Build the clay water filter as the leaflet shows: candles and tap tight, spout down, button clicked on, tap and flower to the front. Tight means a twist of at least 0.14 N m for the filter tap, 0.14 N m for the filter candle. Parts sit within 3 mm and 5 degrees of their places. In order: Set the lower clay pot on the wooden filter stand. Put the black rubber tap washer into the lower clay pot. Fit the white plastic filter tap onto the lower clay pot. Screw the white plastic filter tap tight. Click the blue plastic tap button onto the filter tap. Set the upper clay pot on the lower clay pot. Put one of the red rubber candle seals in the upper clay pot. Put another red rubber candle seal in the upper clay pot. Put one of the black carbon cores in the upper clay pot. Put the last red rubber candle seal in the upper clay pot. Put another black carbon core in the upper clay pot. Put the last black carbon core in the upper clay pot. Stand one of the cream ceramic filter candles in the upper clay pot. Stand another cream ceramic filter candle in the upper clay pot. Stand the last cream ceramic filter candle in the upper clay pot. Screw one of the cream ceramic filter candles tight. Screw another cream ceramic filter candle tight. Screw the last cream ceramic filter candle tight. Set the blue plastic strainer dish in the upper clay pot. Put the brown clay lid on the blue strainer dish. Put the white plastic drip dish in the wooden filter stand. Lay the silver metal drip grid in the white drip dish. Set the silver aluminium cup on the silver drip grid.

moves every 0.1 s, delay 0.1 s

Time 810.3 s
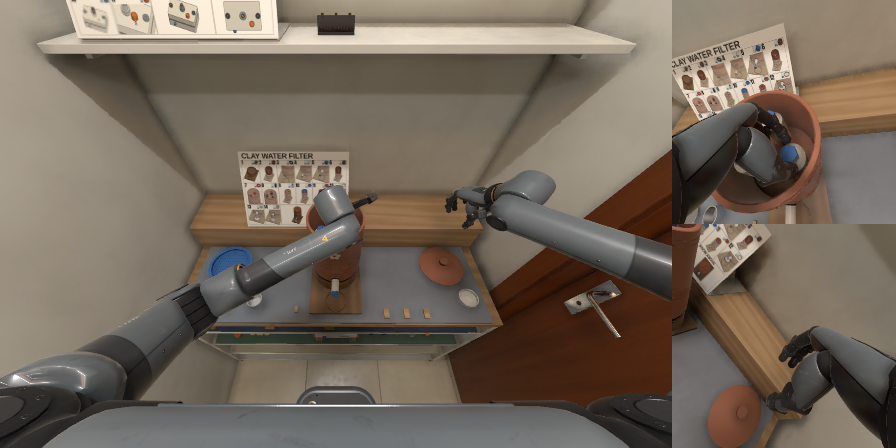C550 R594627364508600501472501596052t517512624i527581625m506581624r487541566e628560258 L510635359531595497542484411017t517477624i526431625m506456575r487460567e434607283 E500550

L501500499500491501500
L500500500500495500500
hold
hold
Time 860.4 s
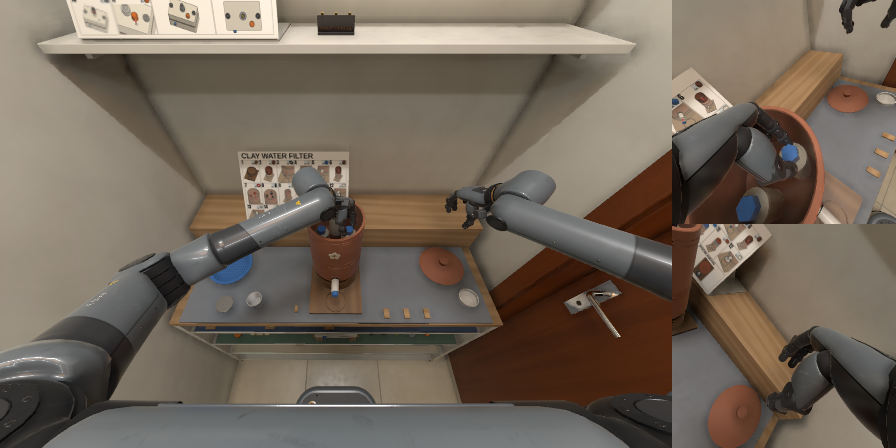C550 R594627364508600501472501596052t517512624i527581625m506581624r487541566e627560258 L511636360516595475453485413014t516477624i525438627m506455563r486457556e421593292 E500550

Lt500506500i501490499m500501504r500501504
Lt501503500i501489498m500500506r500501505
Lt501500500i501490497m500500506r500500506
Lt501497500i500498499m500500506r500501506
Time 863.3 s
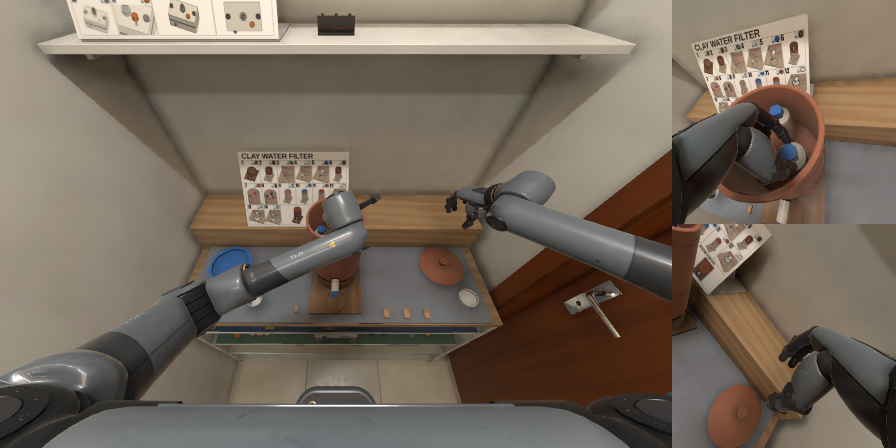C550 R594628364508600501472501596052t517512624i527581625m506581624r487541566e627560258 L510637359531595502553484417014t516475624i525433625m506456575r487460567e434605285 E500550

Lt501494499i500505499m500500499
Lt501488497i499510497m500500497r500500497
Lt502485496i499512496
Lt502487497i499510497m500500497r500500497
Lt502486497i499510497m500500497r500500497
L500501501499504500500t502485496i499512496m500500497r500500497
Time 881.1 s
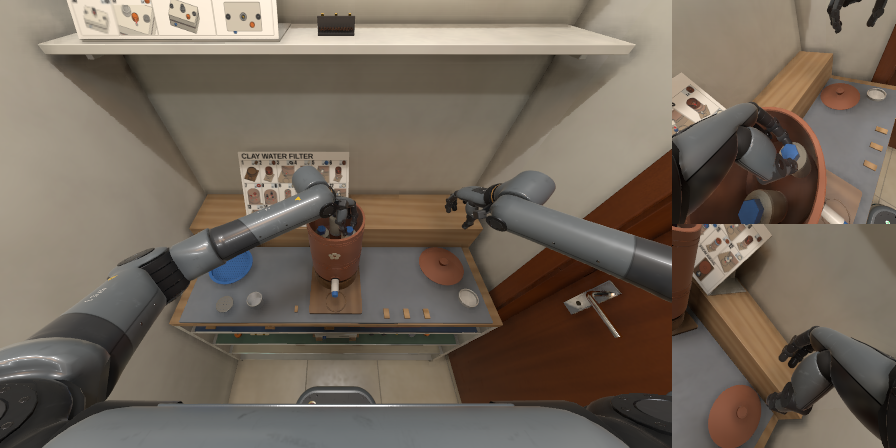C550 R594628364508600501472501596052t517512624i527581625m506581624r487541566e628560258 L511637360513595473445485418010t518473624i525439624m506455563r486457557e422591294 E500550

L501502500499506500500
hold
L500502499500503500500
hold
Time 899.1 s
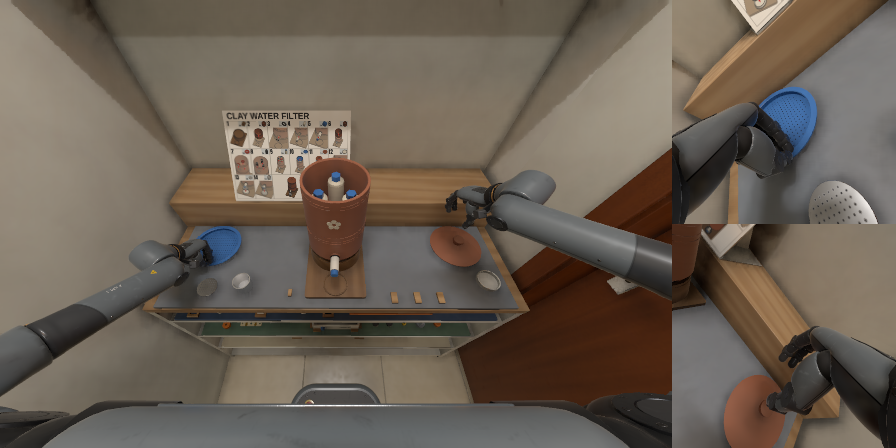C550 R594627364508600501472501596052t517512624i527581625m506581624r487541566e627559258 L389672349498600499500499400000t516459621i524449623m506446623r487460562e381584246 E500550

L499503499t503482492i499509496m500508496
L499502499r500499497
L499499499
L499496499
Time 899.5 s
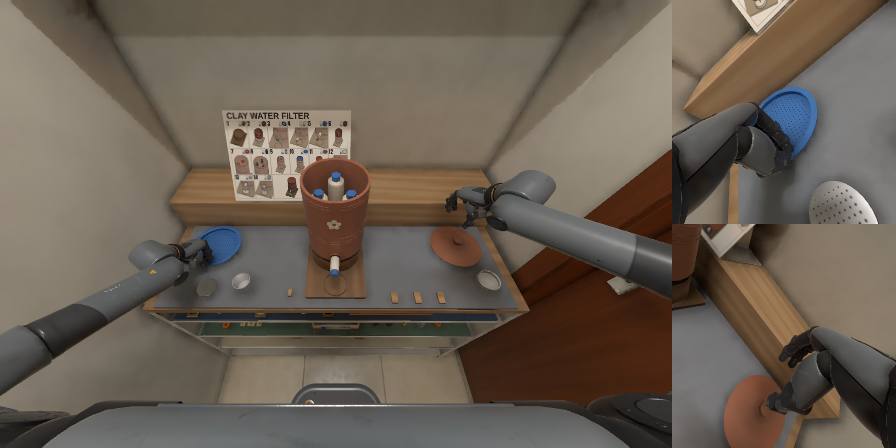C550 R594627364508600501472501596052t517512624i527581625m506581624r487541566e627559258 L389672349499600499500499400000t516459621i524449623m506446623r487459558e381583245 E500550

L500493500r500499499
L500491500
L500491500r500499499
L500491500
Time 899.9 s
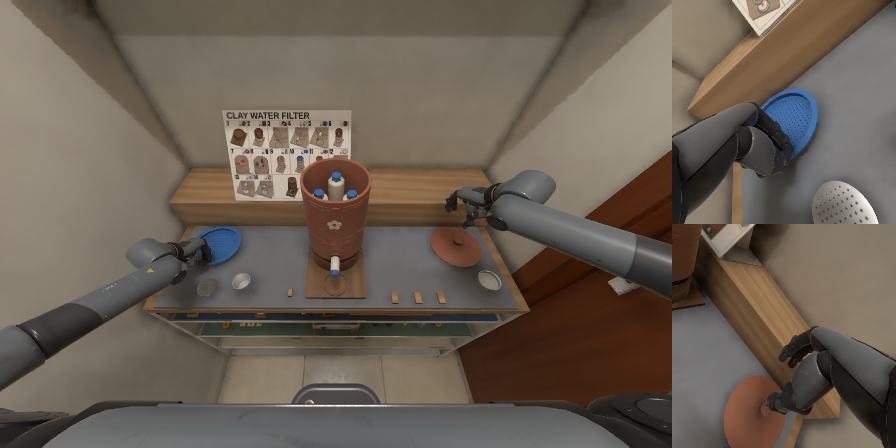C550 R594627364508600501472501596052t517512624i527581625m506581624r487541566e628559258 L389669349498600498500498400000t516458621i524449623m506446624r487458557e380581245 E500550

L500493500
L500495499
hold
hold
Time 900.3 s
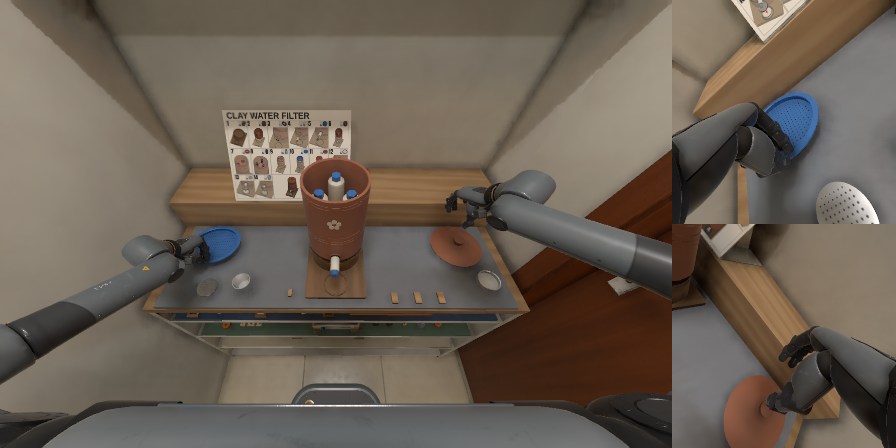C550 R594627364508600501472501596052t517512624i527581625m506581624r487541566e628559258 L389666348498600498500498400000t516457621i524449623m506449622r486457557e380579244 E500550

Lt504483493i499511496m500506497
Lt501505503i500499501m500497503r500502510
Lt501500502i500501500m500502501r500502507
Lt500509504i501490503m500496503r500501506
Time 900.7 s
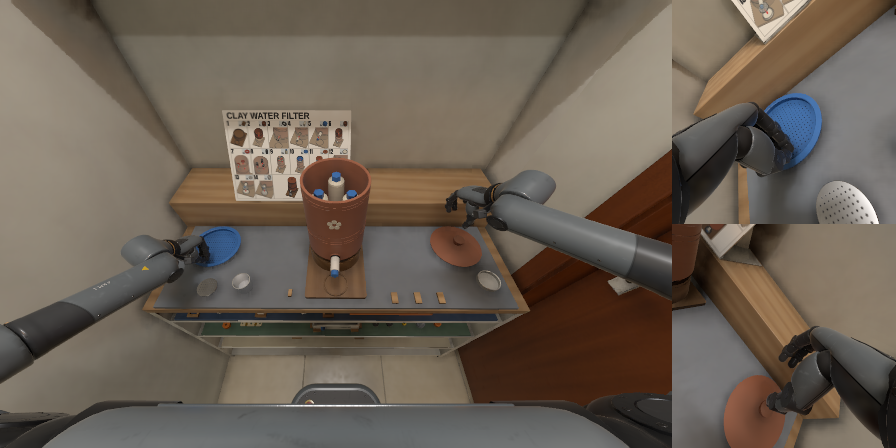C550 R594627364508600501472501596052t517512624i527581625m506581624r487541566e628559258 L389666348498600498500498400000t516459622i524448624m506448623r487459561e380579244 E500550

Lt499528504i504461502m500476505r500500515
Lt498553498i506436491m500444498r499475544
Lt501565485i506439482m500434488r495438548
Lt502548484i505457479m500448482r492412523
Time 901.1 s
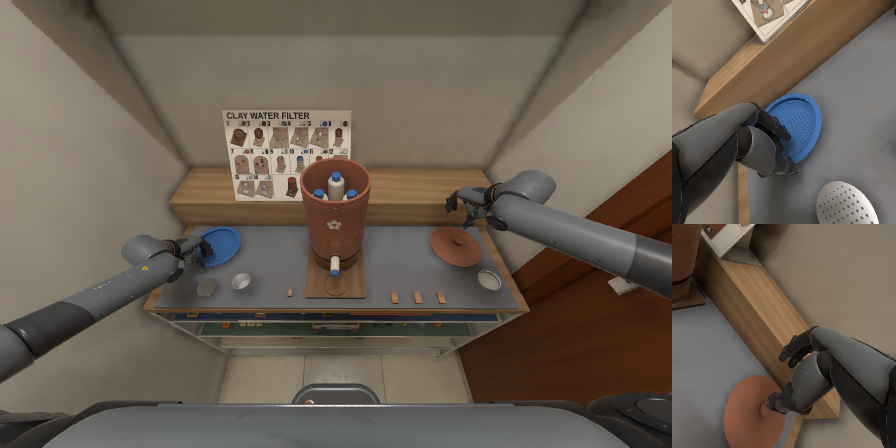C550 R594627364508600501472501596052t517512624i527581625m506581624r487541566e628559258 L389666348498600498500498400073t515495626i529400624m506411627r487452595e380579244 E500550

Lt502529485i502481487m500474486
Lt501513491i501492494
Li500498498m500494495r499490494
Lt500503496
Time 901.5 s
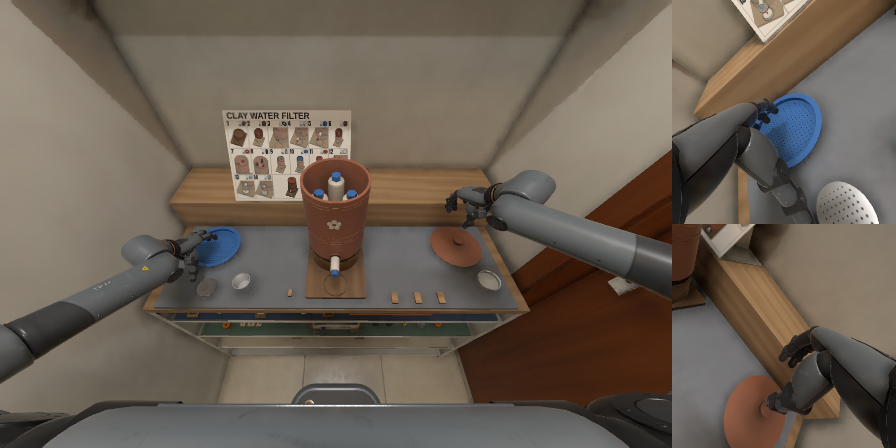C550 R594627364508600501472501596052t517512624i527581625m506581624r487541566e628559258 L389666348498600498500498400096t517535609i532370607m506373611r480372606e380579244 E500550

Lr500498499
Lt500501498
Lt500498502i500503503m500503503r500502502
L500500502t500494506i499509507m500509507r501508507
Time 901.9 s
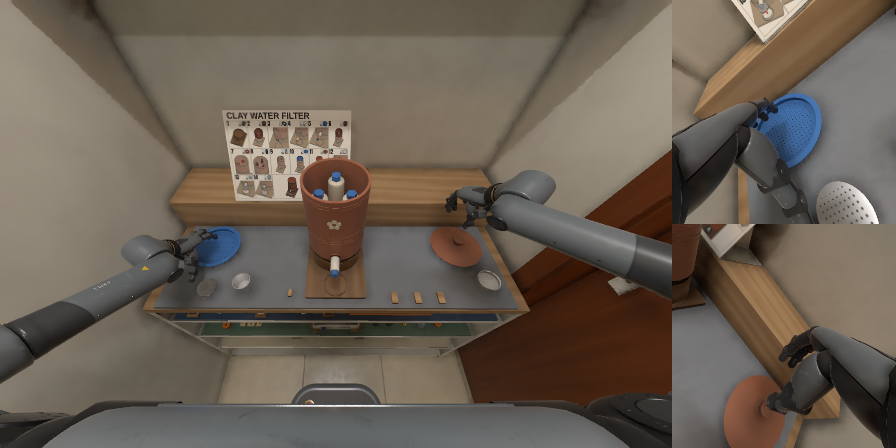C550 R594627364508600501472501596052t517512624i527581625m506581624r487541566e628559258 L389666348498600498500498400096t517536607i532370607m506369608r480370604e380579244 E500550

L500500505t500489509i499512510m500512510r501512510
L501500508t500490507i499512509m500512509r501512509
L501501510t500489506i499510507
L501501514501500500500t499496502i500502500m500501499r500505503
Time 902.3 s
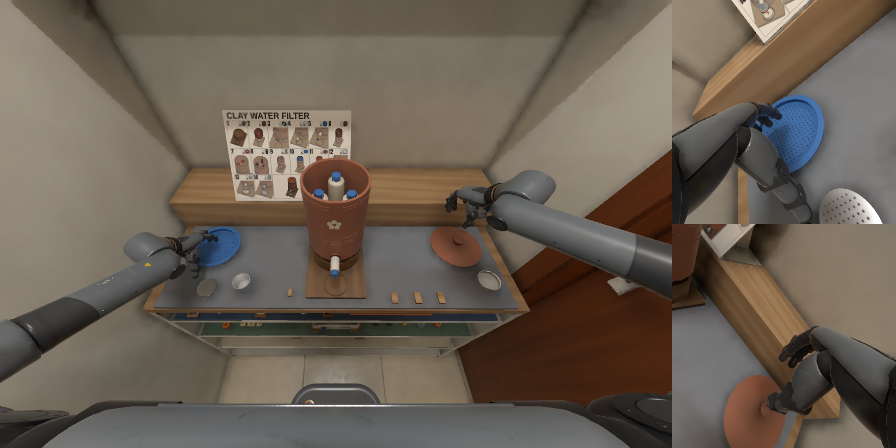C550 R594627364508600501472501596052t517512624i527581625m506581624r487541566e628559258 L389666352498600498500498400096t517525616i530384618m506383619r481383615e381581247 E500550

L501501517t500505498i500502501m500502501r500502501
L501501519t500502498i500502501m500503502r500503502
L502501519t500499499i500502502
L502501519501499501500t500497501
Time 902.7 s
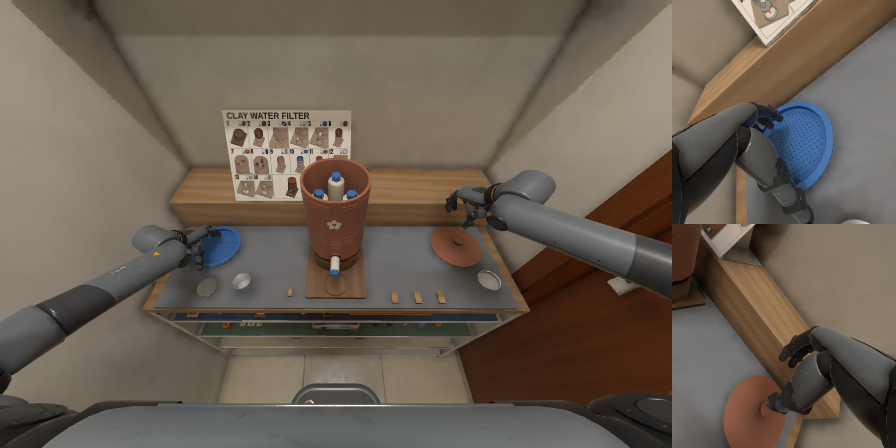C550 R594627364508600501472501596052t517512624i527581625m506581624r487541566e628559258 L390667360499600499500499400096t517525616i530387619m506386620r481386617e384584254 E500550

L501501518i500501501
L501502516501500500500t500497501
L501501513t500494503i500504502m500502501
L501501509t500486505i500508503m500505501
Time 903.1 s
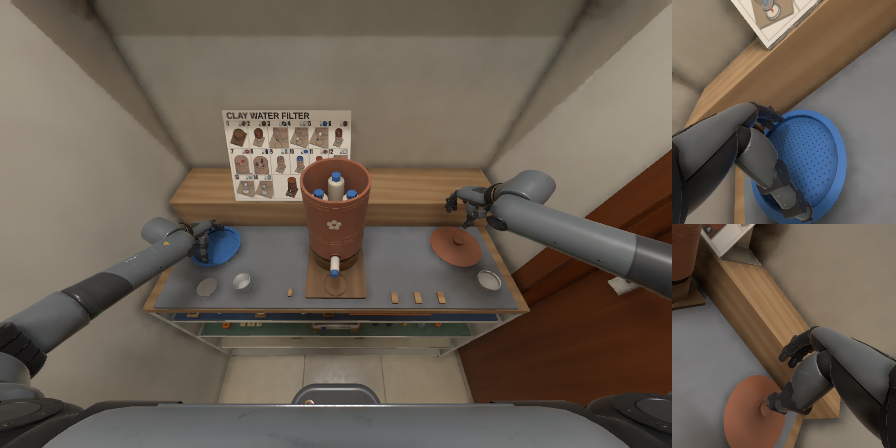C550 R594627364508600501472501596052t517512624i527581625m506581624r487541566e628559258 L390668367498600500500500400096t517521618i530388620m506387621r481387617e387586259 E500550

L500500505t500498501i500499500m500499500
L500500502t500502499
hold
Lm500499500
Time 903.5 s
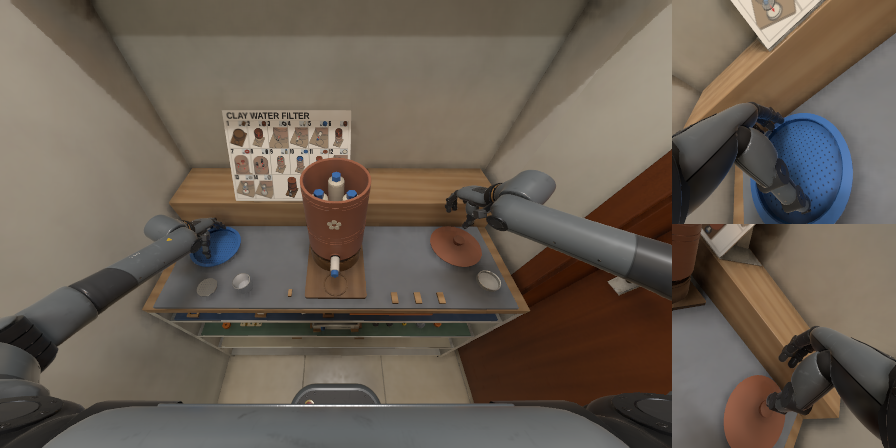C550 R594627364508600501472501596052t517512624i527581625m506581624r487541566e628559258 L390668369498600500500500400096t517518619i530388620m506386621r481387617e388587261 E500550

hold
Lt500498501i500503501m500503501r500502501
L502502500501500498500t500496502i500505502m500502501
L504505499501500495500t500498501i500502501m500503501
L502506499501500495500t500498501i500502501m500501500r500501501
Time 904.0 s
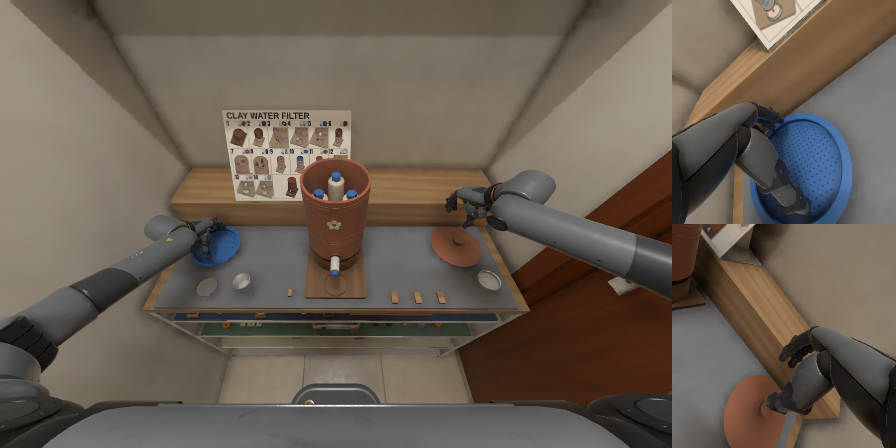C550 R594627364508600501472501596052t517512624i527581625m506581624r487541566e628559258 L391668368500600501500501400096t517517620i529391622m506388622r482388618e388587261 E500550

L500506500501500496500t500501500i500499500m500501501
L500507500
L500507500
L500506500
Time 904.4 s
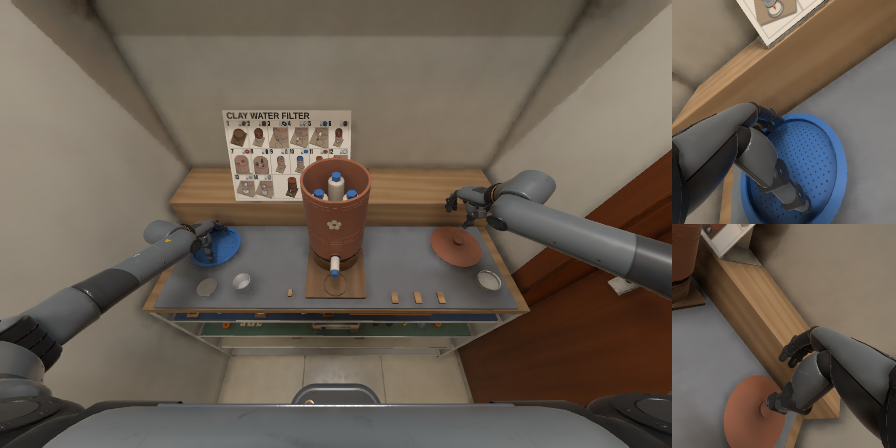C550 R594627364508600501472501596052t517512624i527581625m506581624r487541566e628559258 L391671368505600502500502400096t517517620i529390622m506389623r482389619e389588261 E500550

L501505500
L500504500
L499503500
L500502500
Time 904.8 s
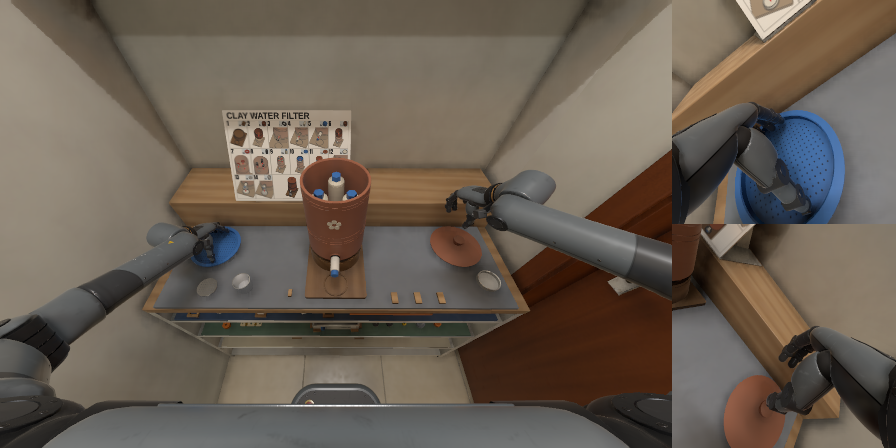C550 R594627364508600501472501596052t517512624i527581625m506581624r487541566e628559258 L391674368505600502500502400096t517517620i529390622m506389623r482389619e389589262 E500550

hold
hold
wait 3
L500500499
hold
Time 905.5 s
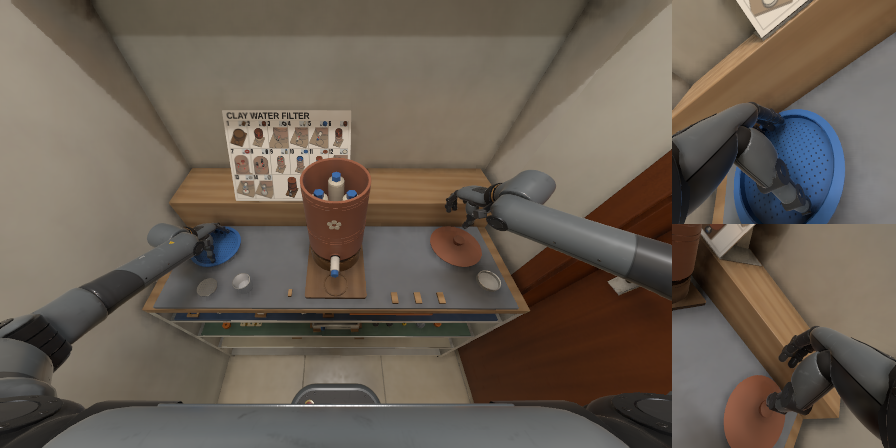C550 R594627364508600501472501596052t517512624i527581625m506581624r487541566e628559258 L392674368505600502500502400096t517517620i529390622m506389623r482389619e390589262 E500550

hold
L500499500
hold
Lt500501499i500499499m500498499r500499499
L500501500t500502498i500498498m500497498r500497498
L500502500t500501499i500499499m500499499r500499499
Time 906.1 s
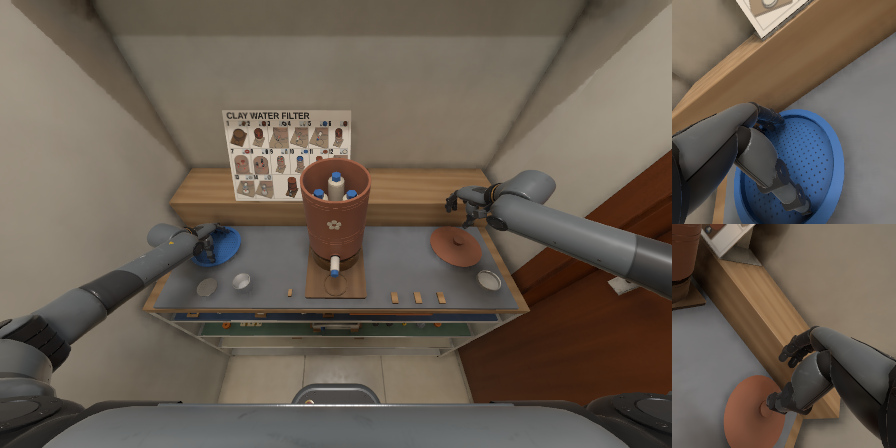C550 R594627364508600501472501596052t517512624i527581625m506581624r487541566e628559258 L392674368505600502500502400096t517517620i530390621m506388623r482389619e390589262 E500550

L500503500t500504497i500496497m500496497r500496498
L500503500t500503498m500497498
Lt500506498i501495497m500494497r499495497
L500502500t500504499m500496497
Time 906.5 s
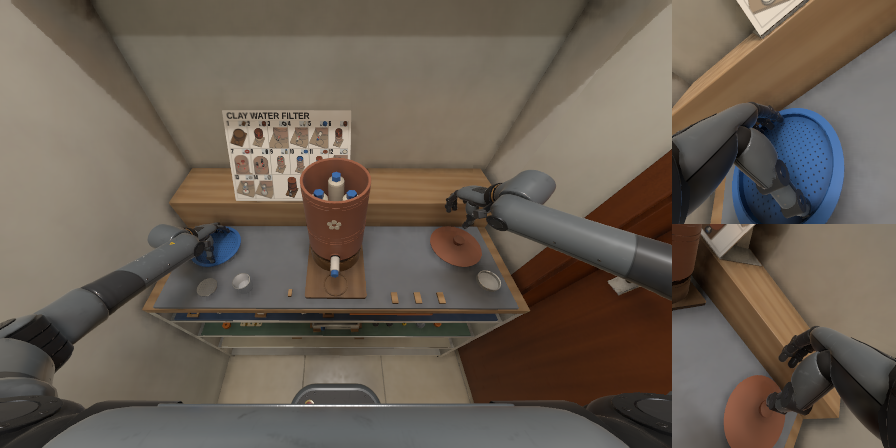C550 R594627364508600501472501596052t517512624i527581625m506581624r487541566e628559258 L392675368505600502500502400096t517521617i530386618m506384620r481385617e390590262 E500550

Lt500507498i501495497m500495497r500496497
Lt500507497i501494496m500497498r499494496
Lt500509496i501493496r499493496
Lt501510494i501492495r499492496
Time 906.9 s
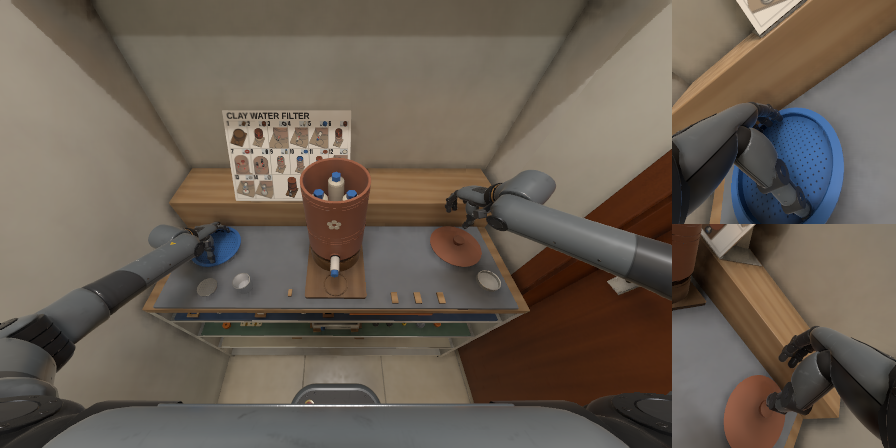C550 R594627364508600501472501596052t517512624i527581625m506581624r487541566e627559258 L392675368505600502500502400096t516520619i530385617m506380617r481384615e390590263 E500550

Lt501512493m500499499r499492495
Lt501514492i501491495m500499499r499491495
R500500500 L500501500t501515491i501491495
Lt501514492r499493497
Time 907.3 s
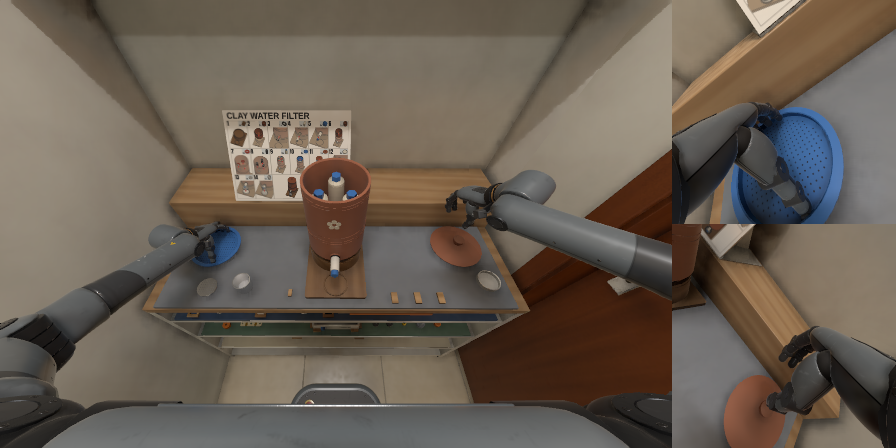C550 R594627364508600501472501596052t517512624i527581625m506581624r487541566e628559258 L392675368505600502500502400096t516519619i530384616m506380616r481384614e390590263 E500550

Lt500507496i501496498m500501500r500495498
Lt500502499i500499500m500503501r500496499
Lt500499501i500501501
L500502500499500500500
L500502500498500500500t501500500i500501501
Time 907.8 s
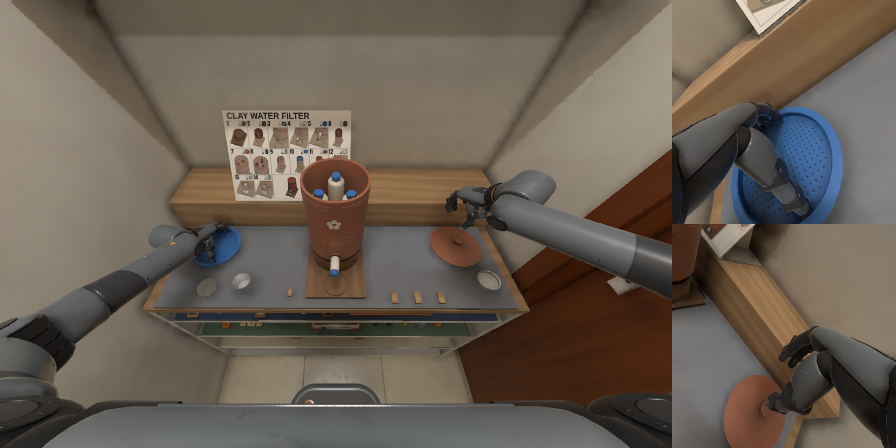C550 R594627364508600501472501596052t517512624i527581625m506581624r487541566e627559258 L392675368505600501500501400096t516519620i530385617m506382617r481383614e390590263 E500550

L500503501497500499500m500499500
L499503501497500499500t501503499i500499500
L500504500497500500500t500505498i500497499m500498500r500496498
L500504500t500509495i501495497m500496498r499495497
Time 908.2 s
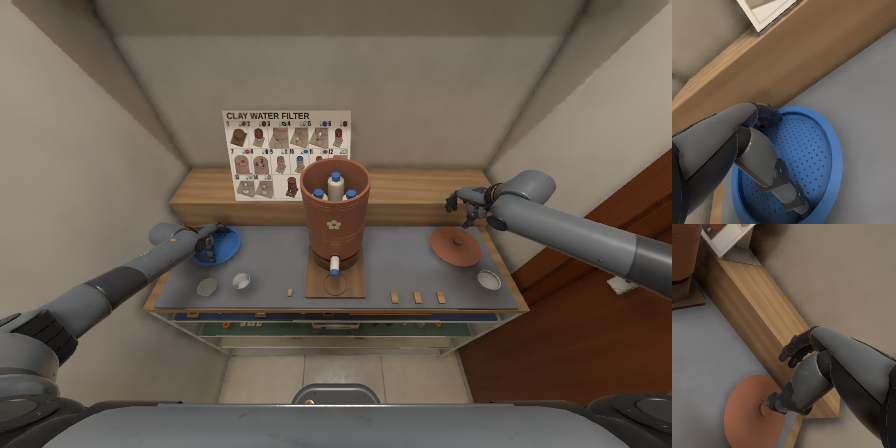C550 R594627364508600501472501596052t517512624i527581625m506581624r487541566e627559258 L391675369505600498500498400096t516518620i530384617m506381616r481383614e390589265 E500550

Lt500512493i501494496m500495498
Lt501513493i501494496m500496498r499495496
Lt501515491i501493495m500497498r499493496
Lt501516490i501492495m500496498r499492495
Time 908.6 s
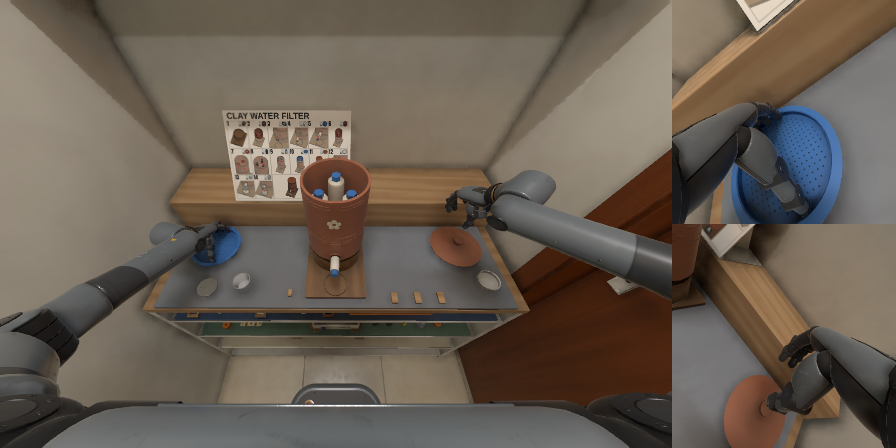C550 R594627364508600501472501596052t517512624i527581625m506581624r487541566e627559258 L391676369505600498500498400096t516518620i530383616m506379615r481383613e391589265 E500550

Lt501519488i501491495r499491495
Lt502521486i501490495m500495498r499490494
Lt502524484i501489494r499489494
L500501500t502526482i501489494r499488493
L500500500t502529480i501488493m500495498r499487493
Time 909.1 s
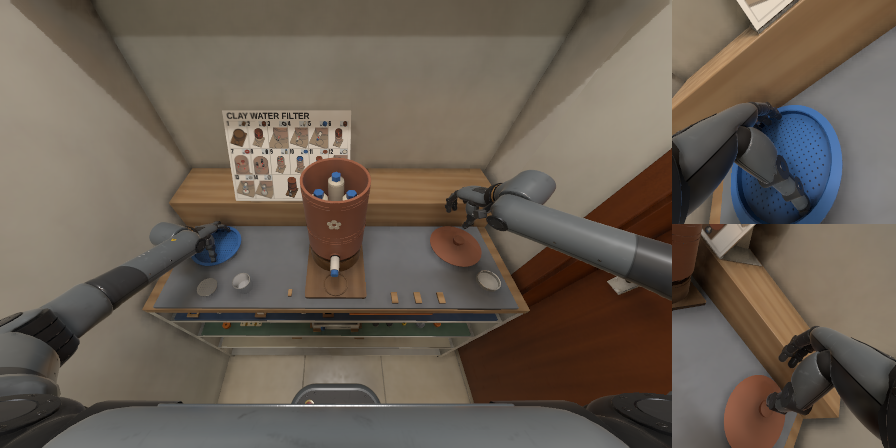C550 R594627364508600501472501596052t517512624i527581625m506581624r487541566e627559258 L392676368505600498500498400096t516517620i530382615m506378614r481382613e391589265 E500550

L500499500t502531478i501487492r499486492e499495503
L500497500t502533476i502486492m500494498r498485492
L500495500t502534474i502485491r498484491
L501493500t502535473r498483490
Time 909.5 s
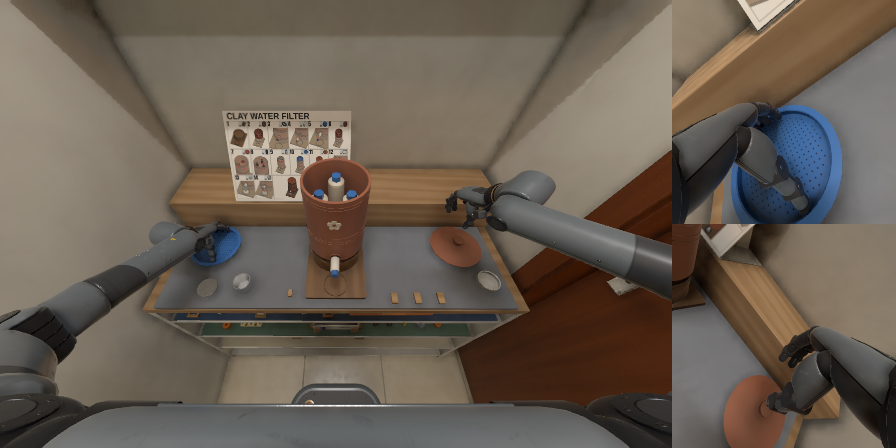C550 R594628364508600501472501596052t517512624i527581625m506581624r487541566e628559258 L392675368505600497500497400096t516516620i530382615m506378614r481382613e390588264 E500550

L500494500t503536473i502484490
L499495500t503537472i502483489r498482489
Li502483488m500494497r498481488
Lt504537472i502482487m500494497r498480487
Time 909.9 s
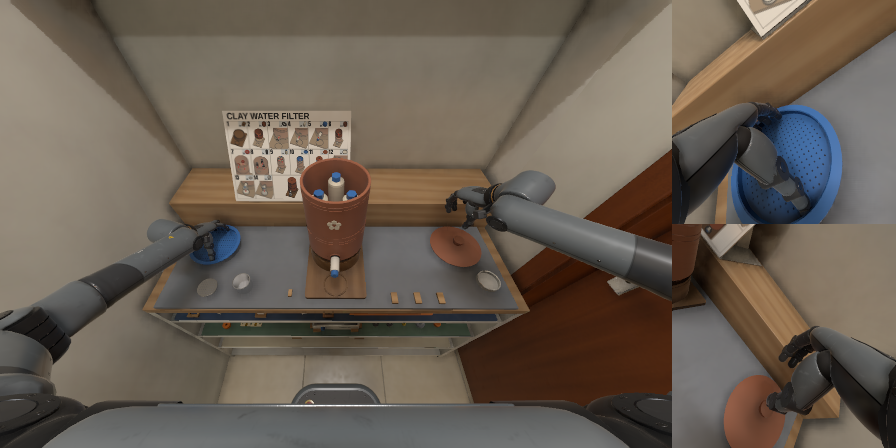C550 R594628364508600501472501596052t517512624i527581625m506581624r487541566e628559258 L391673368505600497500497400096t517516620i530382615m506377614r481381613e389587264 E500550

Lm500494497
Lt504537473i502481487r498479486
Lt504537473i502481486m500494498r498479485
Li502481486m500494498r498478485
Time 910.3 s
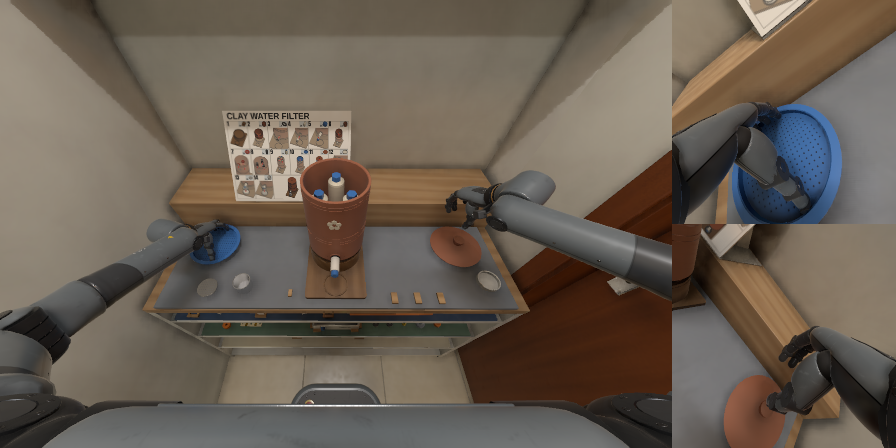C550 R594628364508600501472501596052t517512624i527581625m506581624r487541566e628559258 L392673368505600497500497400096t518515621i531380614m506376614r481380613e389587264 E500550

Lt504538474i502481486r498479484
Lt504538474i502481486m500496498r498478484
Lt504538475i502482486r498479483
Lm500498499r498479483
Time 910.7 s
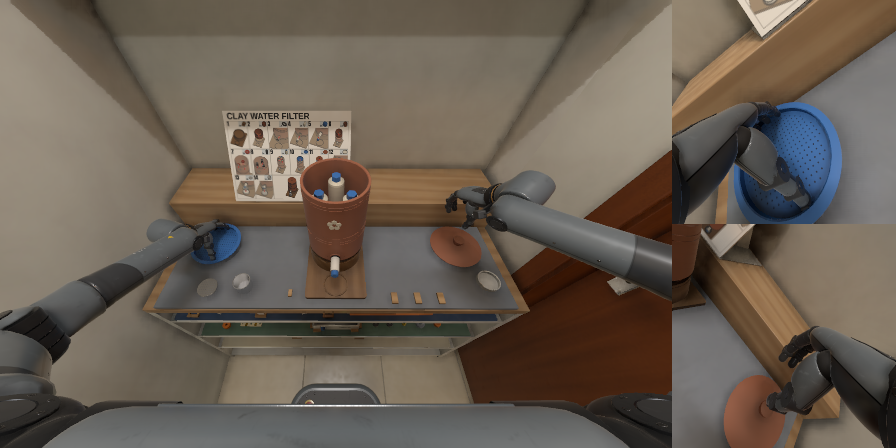C550 R594628364508600501472501596052t517512624i527581625m506581624r487541566e628559258 L392673368505600497500497400096t519513622i531377613m506373613r480378612e389587264 E500550

Lm500499500r498479483
hold
Lm500501500r498479484
Lt504538474i502485488m500501501r498478483
Lm500502501
Lm500502501
Lt504539474m500503502
Li502485489r498477482
Lm500504502
hold
Li502486489m500505502
Lt504539473m500506502r497476481
hold
Li502486490m500506503
Lm500506503
Lr497475480
hold
Lm500506503
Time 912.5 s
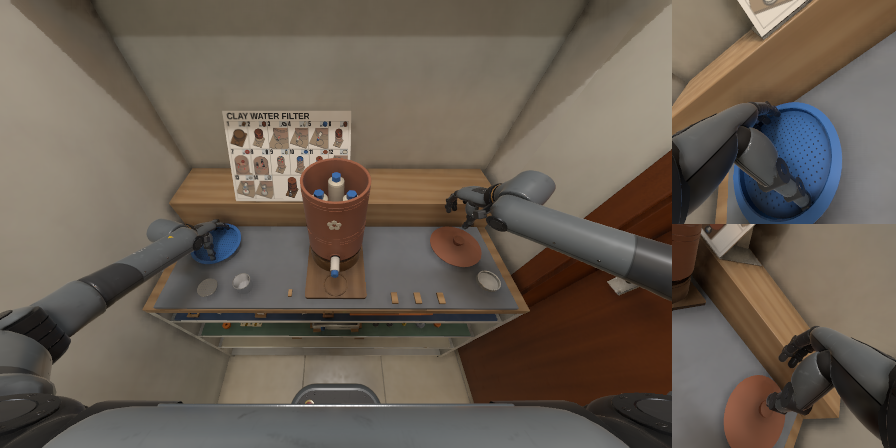C550 R594628364508600501472501596052t517512624i527581625m506581624r487541566e628559258 L392673368505600497500497400096t519514622i531377613m506376613r481379612e389587264 E500550

hold
Lr497474479
Lm500507503
Li502486490
Lm500507504
Lr497474478
Lm500507504r497473478
Li502486489
Lr497473477
Lm500507503
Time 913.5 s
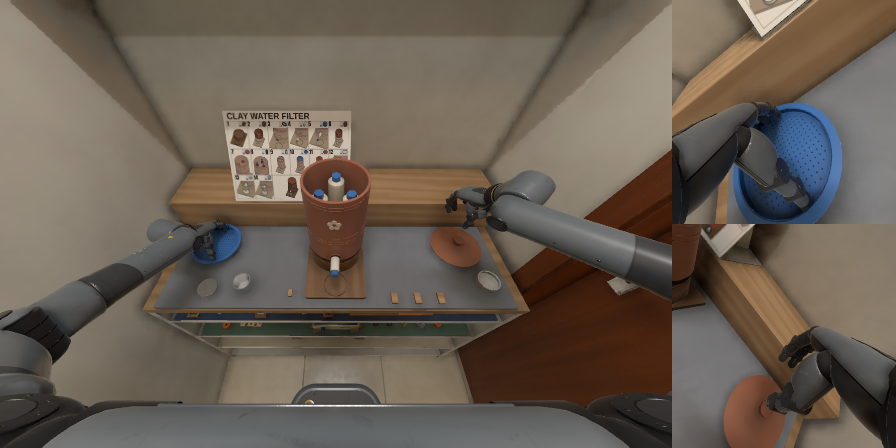C550 R594628364508600501472501596052t517512624i527581625m506581624r487541566e628559258 L392673368505600497500497400096t518514621i531378613m506376614r481379612e389587264 E500550

Lm500507503r497472476
hold
Lr497471475
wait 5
Lt505538473
Lm500507502
hold
hold
hold
Li502486489
hold
hold
Lm500505502
Lm500504503
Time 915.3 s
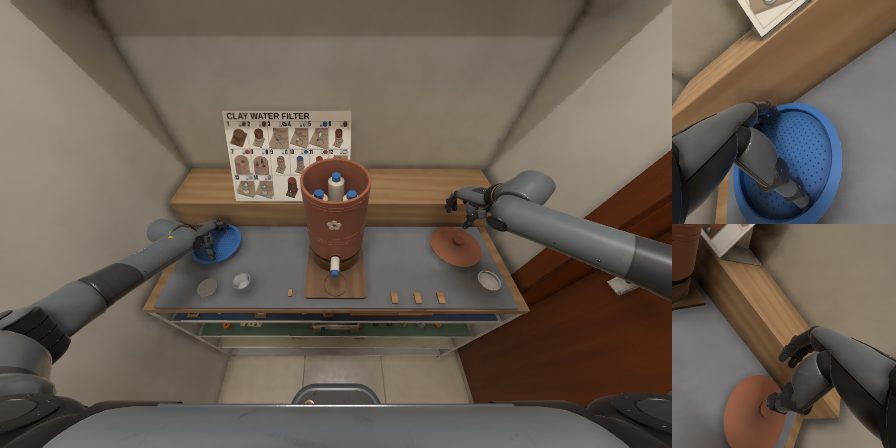C550 R594628364508600501472501596052t517512624i527581625m506581624r487541566e628559258 L392673368505600497500497400096t518514621i531378612m506378614r481379612e389587264 E500550

hold
hold
hold
Lm500503502
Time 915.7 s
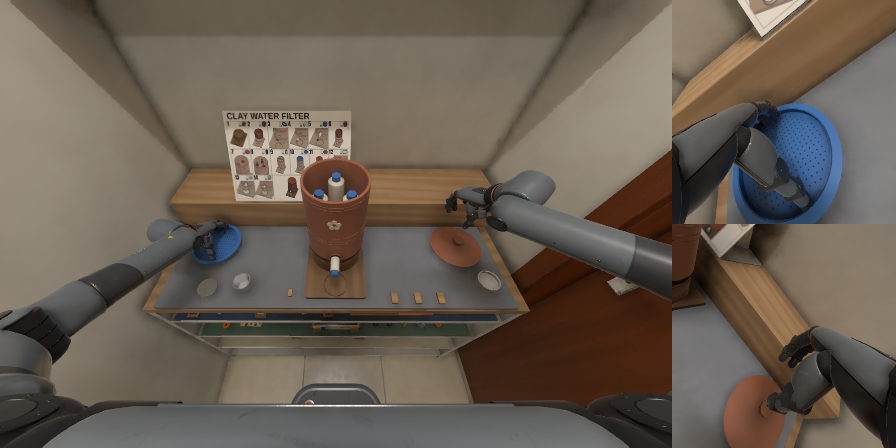C550 R594628364508600501472501596052t517512624i527581625m506581624r487541566e628559258 L392673368505600497500497400096t518514621i531378612m506378615r481379612e389587264 E500550

Li502486491
hold
hold
Lm500503501
Lm500502501
